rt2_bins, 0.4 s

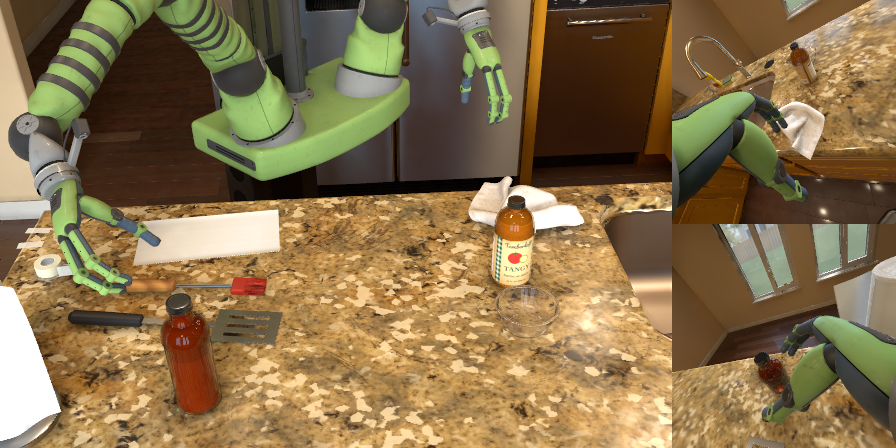R 526 -797 218, 65 42 -64, 55 -83 1, 90, tips 15 -10 145, 23 93 144, 6 96 144. L 549 -11 169, 0 1 -100, -93 36 0, 95, tips 15 15 145, 23 -95 144, 6 -95 144. Camera 1410 -1212 878, -61 56 -56, 70 71 -6

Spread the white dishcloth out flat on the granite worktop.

0 115 198 130 121 135 167 92 128 138 128 128 122 128 128 122 128 147 124 101 127 127 71 108 128 122 128 128 141 128 128 141 128
